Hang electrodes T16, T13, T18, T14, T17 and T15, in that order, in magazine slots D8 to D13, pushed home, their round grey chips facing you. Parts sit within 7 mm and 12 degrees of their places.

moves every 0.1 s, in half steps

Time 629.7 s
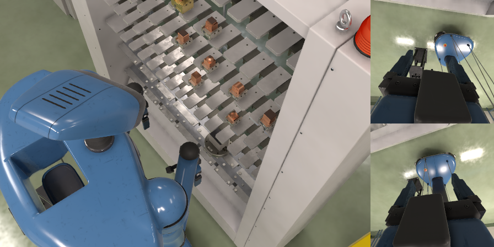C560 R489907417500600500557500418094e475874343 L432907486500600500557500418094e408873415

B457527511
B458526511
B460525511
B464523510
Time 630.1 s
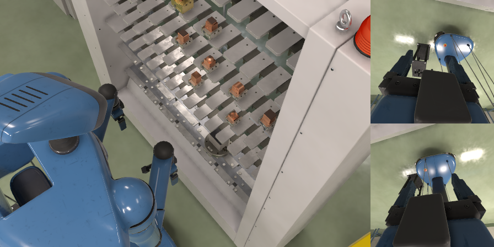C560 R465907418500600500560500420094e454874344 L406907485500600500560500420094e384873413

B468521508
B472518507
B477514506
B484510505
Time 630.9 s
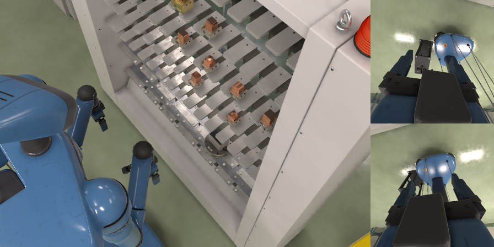C560 R448907419500600500562500421094e436874344 L388907484500600500562500421094e365873411

hold
hold
hold
hold
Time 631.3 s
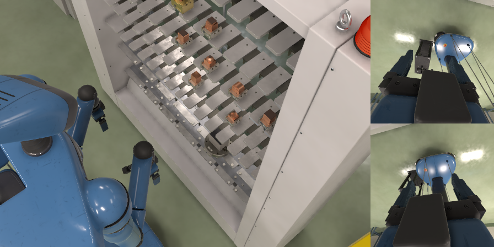C560 R448907419500600500562500421094e436874344 L387907483500600500562500421094e365873411

hold
hold
hold
R500506500e500506500 L500506500e500506500
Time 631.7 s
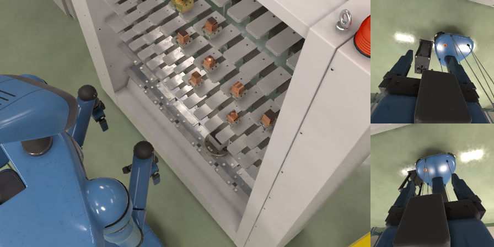C560 R448907419500600500562500421094e436874344 L388907484500600500562500421094e365873411

R498518500e500518500 L498518500e500518500
R498528500e500530500 L498528500e500530500
R500538500e500538500 L500538500e500538500
R502548500e500542498 L502548500e498540498
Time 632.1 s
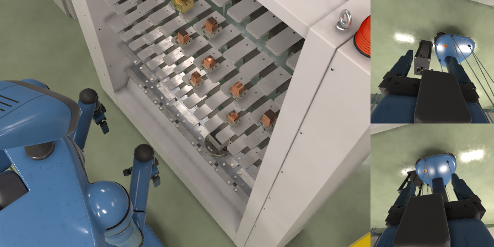C560 R448915419500600500562500421094e436880344 L387915484500600500562500421094e365879411

R502550500e500542496 L502550500e498540496
R500544500e500540498 L500544500e500540498
R498540500e500540500 L498540498e500540498
R498538500e500540500 L498538498e500540500
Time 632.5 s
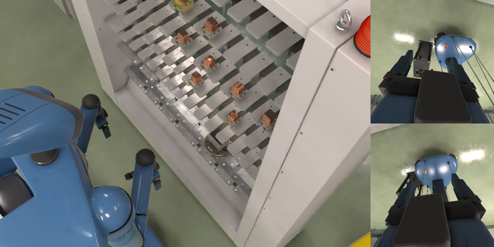C560 R448925419500600500562500421094e436889343 L388925483500600500562500421094e365888410

R500538500e500540500 L500538500e500540500
R500540500e500540500 L500540500e500540500
R500540500e500540500 L500540500e500540500
R500538500e500540500 L500538500e500540502
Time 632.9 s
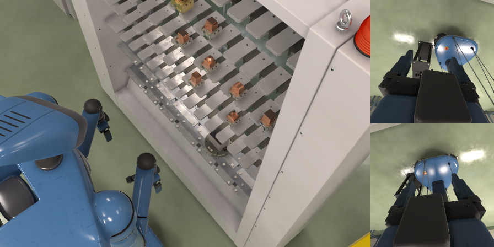C560 R448935419500600500562500421094e436898343 L388934483500600500562500421094e365897410

R500536500e500540500 L500536500e500540502
R500536500e500540500 L500536500e500540502
R500538500e500540500 L500538500e500540500
R500540500e500540500 L500540500e500540500
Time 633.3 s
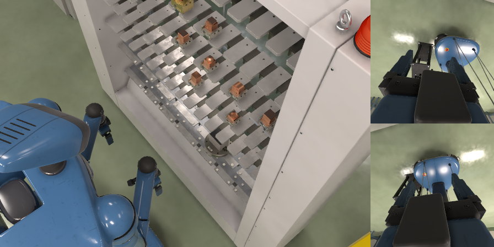C560 R448943419500600500562500421094e436907343 L388943483500600500562500421094e365907411

R500536500e500540500 L500536500e500540502
R500526500e500540504 L500526500e502540504
R500514500e500524504 L500514500e502526504
hold
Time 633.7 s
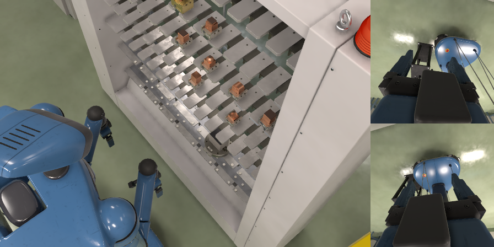C560 R448948419500600500562500421094e436915344 L388948484500600500562500421094e365914411

hold
hold
R500500498
hold
R507494509504500500480 L507494509504500498480
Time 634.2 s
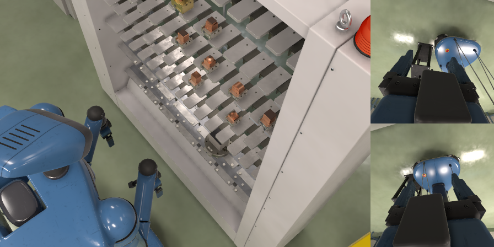C560 R448948419500600501562501421094e436915344 L388947484500600500562500421094e365914411

R520482524510500499500 L518486525508500497500
R537468543518500495500 L531474546515500493500
R554454560525500494500 L545460565523500490500
R565442567529502492500 L557450574527500488500
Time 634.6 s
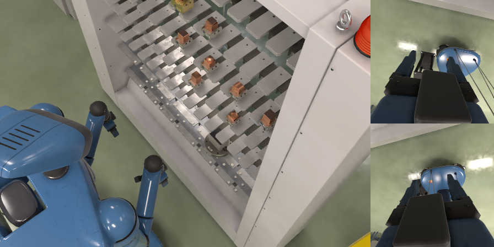C560 R458939430503599516562511422074e438915348 L396940495506599514562507422074e367915417

R570436563529502490500 L561444573527500486500
R572432557529500488500 L563440569527500484500
R575428550529500486500 L563436565527500484500
R577424544527502486500 L566432559525500482500
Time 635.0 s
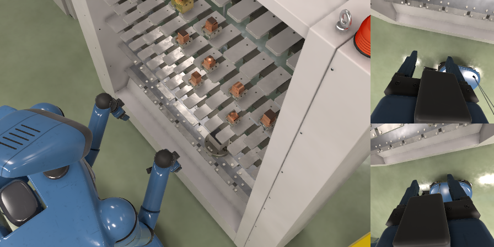C560 R475924442512592537563522425074e442913356 L411927510518592534563515424074e371915428

R577424538527502484500 L566430555523500482500
R578424532525502482500 L566426551523500482500
R578422526523504482500 L565424543524502480500
R579418520524504480500 L565420537524502478500
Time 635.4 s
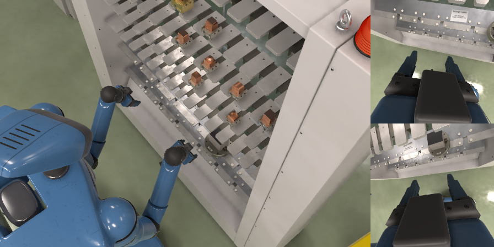C560 R492906448525581553565527429074e448911363 L425910521531581549566519427074e377914438

R579416512524504478500 L566416531522502478500
R578416506522504478500 L564414525520502477500
R576414502520504477500 L563412521520504477500
R573412495520506477500 L563410517520504477500
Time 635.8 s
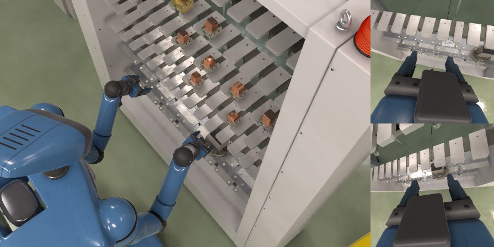C560 R510887449539566564568527431074e455908367 L440890526545566560567518428074e383911446

R571410489518506475500 L561408513520504475500
R569410483516506473500 L560408506518504475500
R566408475516506473500 L558406502516504475500
R562408468516508473500 L556404498516506475500
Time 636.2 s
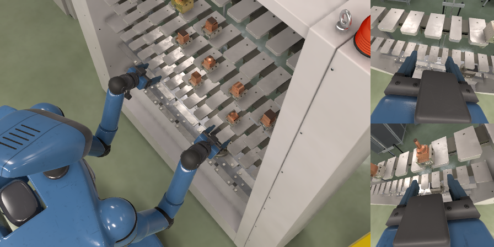C560 R525866445554548569569522431074e463905370 L454869528558548566569515429074e391907452

R557406464516508473500 L555402494516506475500
R553406460514508473500 L551402488516506473500
R549404455512510471500 L547400483514506473500
R548404451510510471500 L544398479514508473500
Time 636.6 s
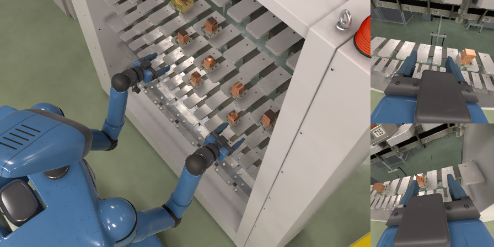C560 R537845435567528569569514429074e471901371 L465847525569528567568509427074e399903458

R548406451510510471500 L540398475514508473500
R548408451510512471500 L538400471512508473500
R546408449508512471500 L536402469512510473500
R541420455506512474500 L528416470510510477500
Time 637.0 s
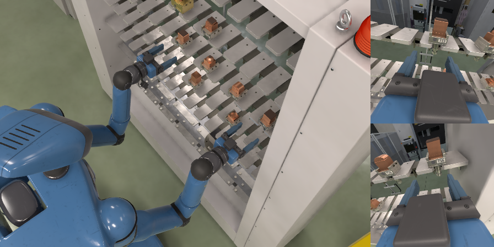C560 R547825424576508564564503423074e480896371 L473825518577507564564502423074e408897462

R530440468505510480500 L518438479507506482500
R517462481503506486500 L511460487505504488500
R507482492 L504484494
L500496500
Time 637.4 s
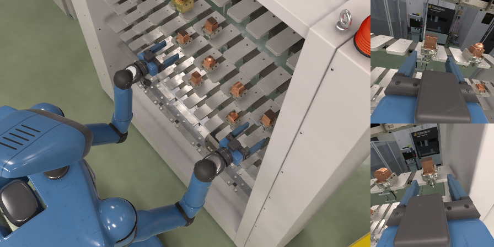C560 R551818420579501562562500421074e484894371 L475818515579500562562500421074e411894463

R500500500 L500498502
hold
R500500498
hold
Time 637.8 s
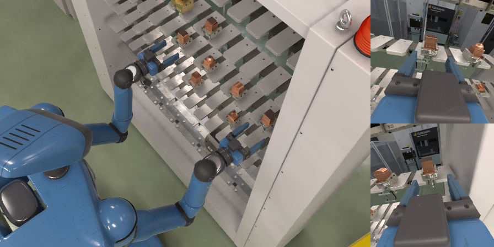C560 R551818420579500562562500421074e484894371 L475818516579500562562500421074e411894463

hold
hold
R497502508 L498502506
R495504514500498500500 L497504514
R503502518 L503502518
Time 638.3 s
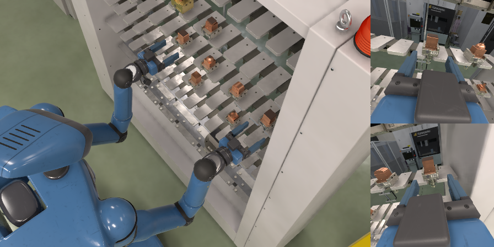C560 R551818422579500562562500421074e484894371 L475818517579500562562500421074e411894463

R514502521 L514500521500498500500
R534500533 L534500531
R551500542 L551502538
R559500546 L557500544
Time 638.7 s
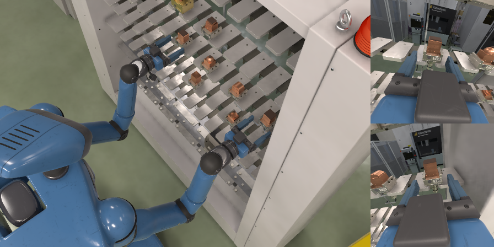C560 R558818429578501562562500422074e485891374 L482819524578500562562500422074e413892465

R559502546 L555500544
R549502540 L545500537
R534500529 L534502529
R521500518 L521500518
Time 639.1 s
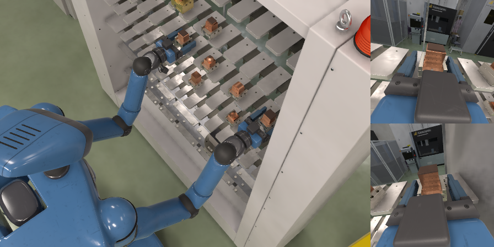C560 R569819438578501562562500422074e489887377 L493819533578500562562500422074e417887468

R511500509 L509500509
R506498502 L504500504
hold
hold
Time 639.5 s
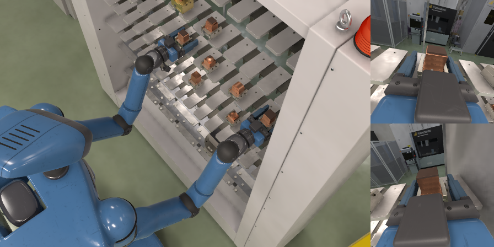C560 R571819439578500562562500422074e490886377 L494819534578500562562500422074e417887468

R500502500500500500466 L500500500500500500466
hold
hold
hold
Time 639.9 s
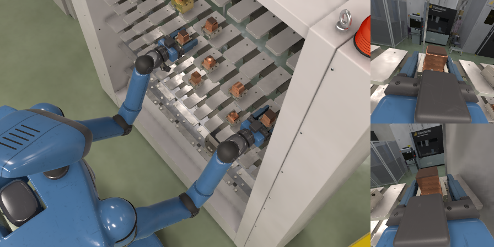C560 R571819439578500562562500422067e489886377 L495819534578500562562500422061e417887468

hold
hold
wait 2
R498494500 L498494500
R494488498 L496488496
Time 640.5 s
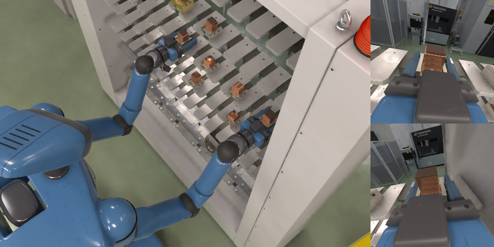C560 R571819439578501562562500422059e489886377 L495819534578500562562500422059e417887468

R483486489 L485488487
R470486476 L470488476
R453486462 L454488465
R441486452 L443488454
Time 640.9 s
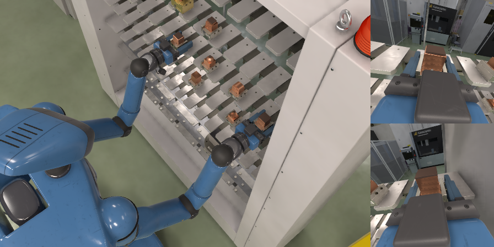C560 R564819434578501562562500422059e488888376 L488819529578500562562500422059e416889467

R440490449 L438488449
R443490456 L439492455
R451496478 L449496478
R457504507 L459504507
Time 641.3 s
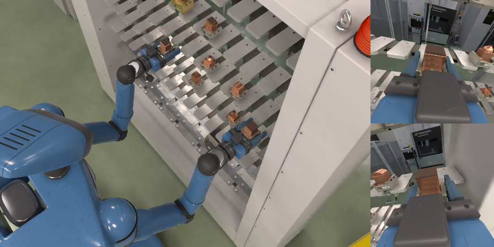C560 R553819427578500562562500422059e484893373 L477819522578500562562500422059e411893465

R453518537 L451514539
R442526558 L439526560
R433530569 L433530569
R431530571 L431530571
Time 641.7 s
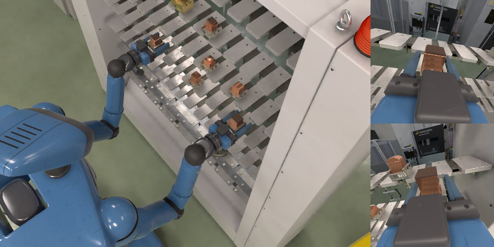C560 R541826441578500562562500422059e473897378 L464826536578500562562500422059e400897469

R435532569 L433530569
R437536568 L437530568
R437536568 L443528564
R437534568 L450524556
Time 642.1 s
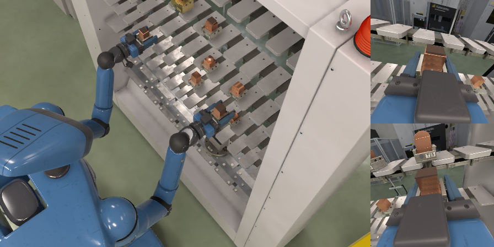C560 R527835458578500562562500422059e460901381 L452834552578500562562500422059e389898472

R437532570 L461516541
R437532570 L474506522
R439534568 L488498505
R439534566
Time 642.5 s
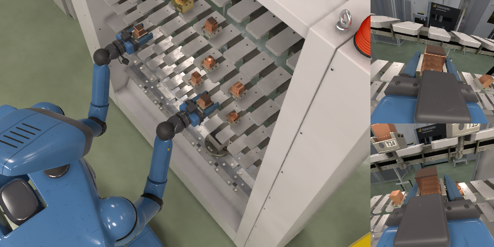C560 R514844475578500562562499422059e451901384 L447836557578500562562500422059e385898473

R439532566 L498492494
R437532566
R437532570
R435530571
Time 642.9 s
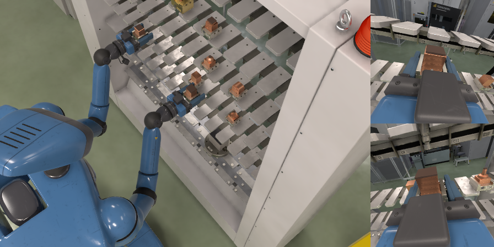C560 R501853491578500562562500422059e444899389 L448836557578500562562500422059e385898473

R437532570
R437534568 L496492494
R437534566
R439532566
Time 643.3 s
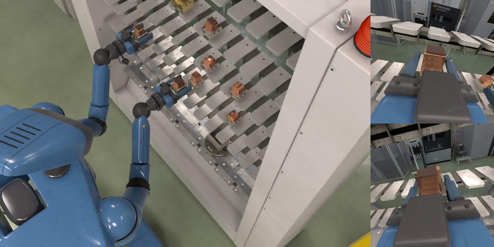C560 R487862508578500562562500422059e438894396 L447836557578500562562500422059e385898473

R443528562
R450524554
R465514536
R479504516
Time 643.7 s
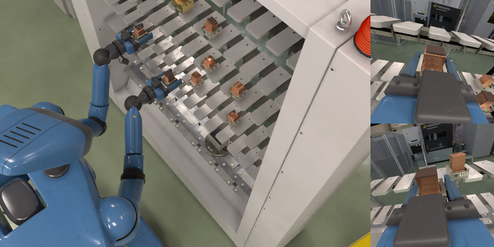C560 R478868519578500562562499422059e434887404 L447836558578500562562500422059e385898473

R492498503
R496494498
R498494496
hold
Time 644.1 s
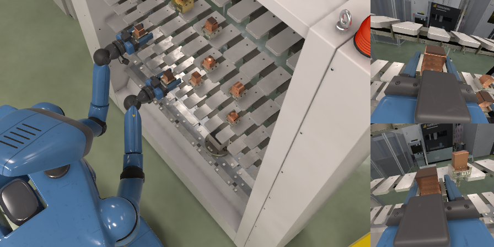C560 R477868520578500562562500422059e433886405 L447836557578500562562500422059e385898473

hold
hold
hold
hold
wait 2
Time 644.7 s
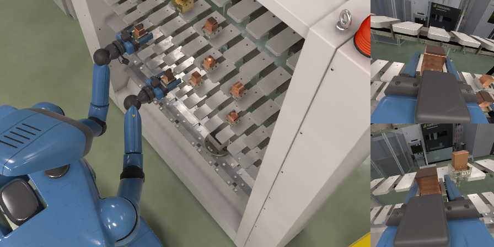C560 R477868520578500562562500422059e433886405 L447836557578500562562500422059e385898473

R497490492 L497490492
L495488490
R497490492
hold
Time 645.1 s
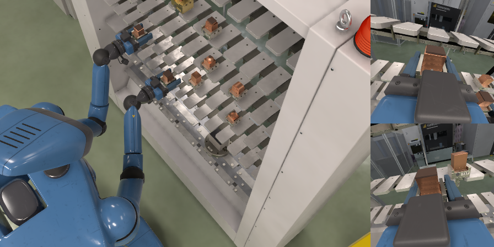C560 R477868519578500562562500422059e433886405 L447836557578500562562500422059e385898473

L498492494
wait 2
R508494501
R520496507
R533496520
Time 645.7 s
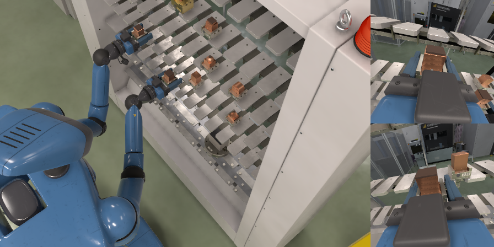C560 R479868521578500562562499422059e434885406 L447836557578500562562500422059e385898473

R544494531
R548492536
R548492534
R538492527
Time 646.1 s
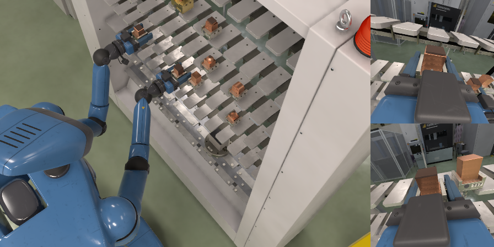C560 R490868529578500562562499422059e439876413 L447836557578500562562500422059e385898473

R529492518
R517494511
R512496507
R506498502
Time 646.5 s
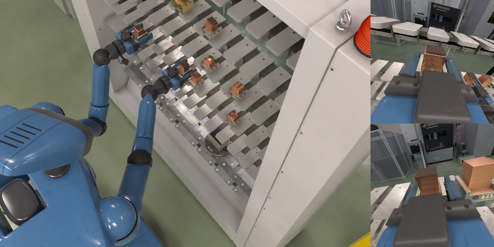C560 R495869533578500562562500422059e442870417 L447836557578500562562500422059e385898473

R502500500502500500515
R500500496500500500507
hold
hold
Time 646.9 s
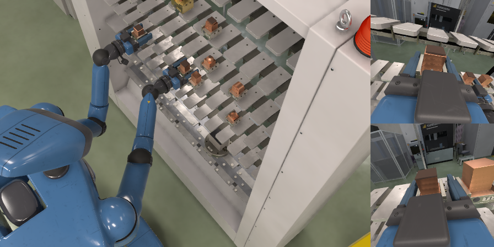C560 R496869534578500562562500422066e442869417 L447835556578500562562500422059e385898473

R498504498
R498502498
hold
hold
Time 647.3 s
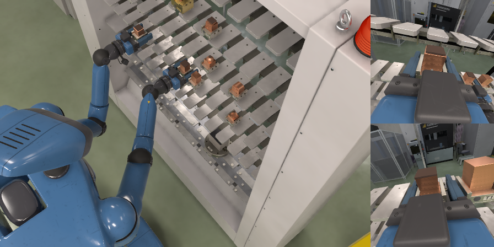C560 R496869534578500562562500422066e442869417 L447836556578500562562500422059e385898473

R489498489
R476496478
R456496465
R443494452
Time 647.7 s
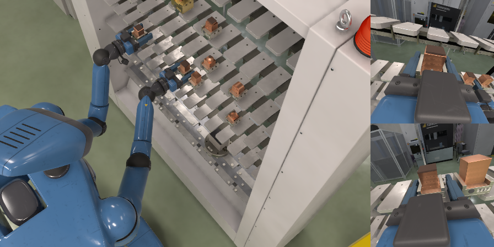C560 R490869530578501562562500422066e440876413 L447836557578500562562500422059e385898473

R438494447
R444494448
R467496455
R495496462
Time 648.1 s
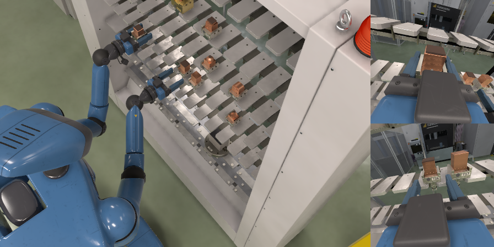C560 R479869519578501563563500422066e434887405 L447835556578500562562500422059e385898473

R521496453
R536496442
R538496443
R536496448
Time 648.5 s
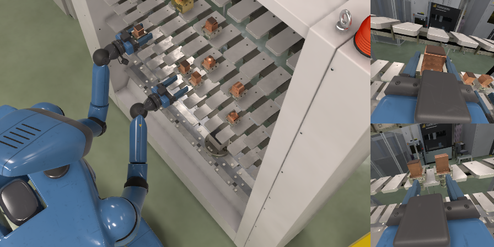C560 R485868509578501562562500422066e437894396 L447836556578500562562500422059e385898473

R525496464
R511496481
R505496490
R502498494
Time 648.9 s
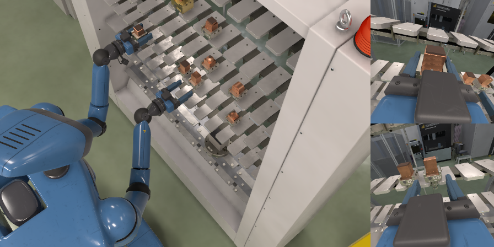C560 R489868504578500562562500422066e439897392 L447836556578500562562500422059e385898473

hold
hold
hold
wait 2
R500500498
